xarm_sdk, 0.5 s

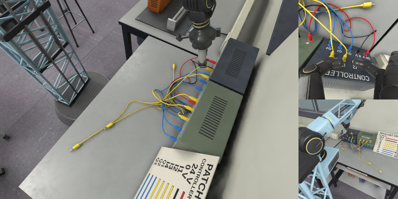R 874 92 168, 37 6 -93, -14 99 0, 25, tips 0 -25 157, 30 122 159, 0 23 160, -30 124 157. Camera 811 -469 712, -15 44 -89, 93 37 3
arm.set_servo_cartesian([873.6, 91.7, 168.0, 179.7, 21.7, -172.1])
arm.set_gripper_position(142)
arm.move_thumb(0.0, -25.5, 157.5)
arm.move_index(30.3, 122.3, 159.3)
arm.move_middle(0.0, 23.2, 160.1)
arm.move_ring(-30.3, 124.5, 157.2)

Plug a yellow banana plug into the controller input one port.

arm.set_servo_cartesian([834.3, 96.6, 154.3, 177.2, 18.2, -145.0])
arm.set_gripper_position(143)
arm.move_thumb(0.0, -25.7, 157.4)
arm.move_index(30.3, 125.1, 157.1)
arm.move_middle(0.0, 23.4, 160.3)
arm.move_ring(-30.3, 124.7, 157.0)
